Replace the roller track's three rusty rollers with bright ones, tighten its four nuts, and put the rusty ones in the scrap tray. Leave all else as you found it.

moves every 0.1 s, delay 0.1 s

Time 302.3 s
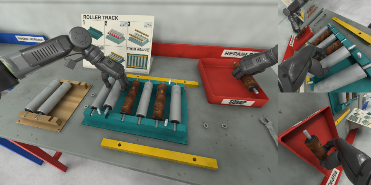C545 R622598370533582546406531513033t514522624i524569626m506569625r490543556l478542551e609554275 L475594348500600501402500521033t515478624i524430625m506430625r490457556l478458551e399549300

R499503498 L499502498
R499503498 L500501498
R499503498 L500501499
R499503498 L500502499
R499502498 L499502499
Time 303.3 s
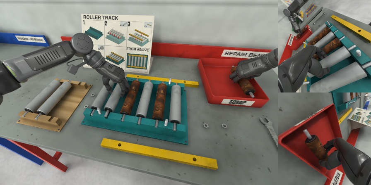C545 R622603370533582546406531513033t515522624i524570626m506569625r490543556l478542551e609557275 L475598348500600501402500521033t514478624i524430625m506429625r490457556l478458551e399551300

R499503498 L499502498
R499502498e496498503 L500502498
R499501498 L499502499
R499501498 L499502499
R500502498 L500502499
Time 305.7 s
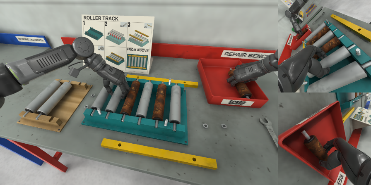C545 R622609371533582546406531513033t514521624i524569626m506569625r490543556l478542551e607559276 L475601349500600501402500521033t514478624i523430625m506430625r490457556l478458551e399553300

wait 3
R499498498
R499500498t501524493i499488496m500489496 L499499499t502476493i498513497m500511496
Rt500508499i500496499m500496499 Lt501492499i499504500m500504499
Rt500499500i500501500m500501500 Lt500501500i500499500m500499500
Rt500499500i500501500m500501500 Lt500501500m500499500
Rt500499500i500502500m500502500 Lt500502500i500499500m500498500
Rt500499500i500503500m500502500 Lt500502500i500499500m500498500
Rt500496499i500507500m500505500r500499501l500499501 Lt500506500i500495500m500494500r500501501l500501501
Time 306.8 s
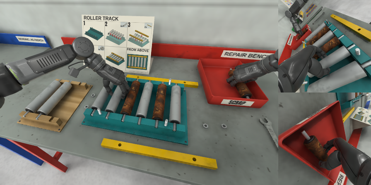C545 R622609371533582546406531513038t514518625i524570625m506570625r490543556l478542551e607559276 L474601349500600501402500521038t514480624i523427626m506428626r490457556l478458551e399553300

Rt500494499i500511500m500507500r500500503l500500503 Li500493499m500491499r500501502l501503503
Rt501496500i500512500m500506500r500499504l500499504 Lt501504500i500495499m500490499r500502506l500501504
Rt501500500i500510500l501498506 Li500499500m500490500r500501504l501501503
R500499499i501508500r500497504 L502498498r500501507l501500505
R500493499t500502500i501507500r500498504l500500502 L502492498m500490501
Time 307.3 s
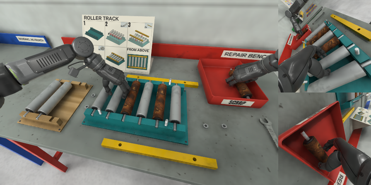C545 R622609371533582546406531513050t515513624i523578625m506578625r490542560l478540556e607559276 L474601349500600501402500521046t514483624i523420625m506425624r490459561l478460554e399553300

R499487499i502506500l500500502 L502485499t501503500m500489501r500501503l500500504
R499481499i501501500r500500502 L502481499r500500501
R499479498i500496500r500500502 L500478499t500501500m500500501r500500501
R495474496i499495500l501499501 L491472499t500499500m500506500
R492468494 L481468499
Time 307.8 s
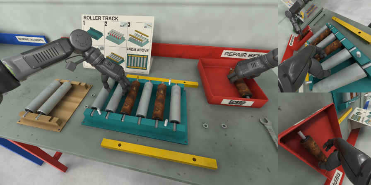C545 R621603371533582546406531513051t515515624i524583625m506578625r490540565l478540559e607556276 L474594349500600501402500521054t515486624i523421626m506414625r490460566l478461559e399551300

R491464494i500498500 L471478500m500504500e488492490
R488468494 L464492500
R476479493500500502500 L461500501m500501500
R464491491500501503500e512499488 L462501501
R458497490500501503500 L463501501
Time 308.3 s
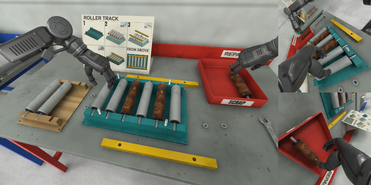C545 R615588369533583546406530513049t515515624i524579625m506578625r490540566l479539560e612551272 L460586349500600501402500521049t515485624i523421626m506421625r490460566l478461560e393548295

R456496490501501503500 L463500501
R456498490501501504500 L463501501
R456498490501501504500 L463501501
R457498489500500504500e502500498 L462501501e492499492
R457498489500500504500 L462500501
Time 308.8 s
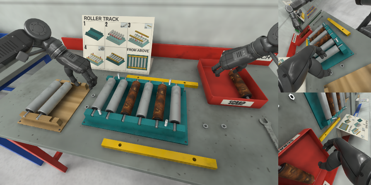C545 R592587364529584546404525516049t515515624i524579625m506579625r490540566l479539560e617552268 L440587350500600501402500521049t515485624i523421626m506421625r490460566l478461560e387550289

R457497488501501504500 L463498500
R457496488501501504500 L464499500
R457497489501500504500 L464499500
R457497491500500503500e493497507 L463499500
R458497490500501503500 L463499500
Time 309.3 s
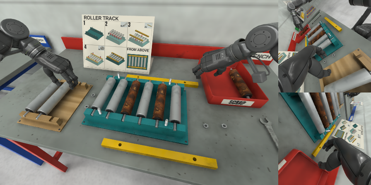C545 R569586359524585547403518517049t515515624i524579625m506579625r490540566l479539560e616552268 L420587351500600501402500521049t515485624i523421626m506421625r490460566l478461560e383550285

R458496489501501504500 L465500500e500497500
R457496490501501504500 L475506501
R457496491501501504500 L485512501
R458497491 L489517501
R459497491501500503500 L490515501
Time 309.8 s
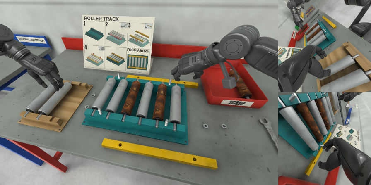C545 R546585354520586547403512519049t515515624i524579625m506579625r490540566l479539560e612551273 L405591352500600501402500521049t515485624i523421626m506421625r490460566l478461560e383550285

R459497490501500504500e485496512 L494509500
R459497489501501504500
R458496489501501504500
R457497489500501504500
R457497490500501503500
